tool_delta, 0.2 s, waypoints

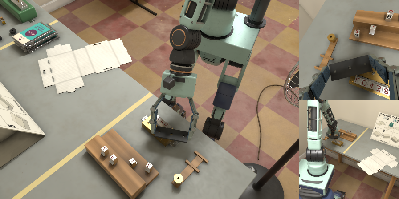R 66 683 402, -11 81 -58, -97 3 23, 99. Base. Camera 1557, 0 79 61, 100 0 0

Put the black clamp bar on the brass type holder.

R496516494490497515490 B500500500
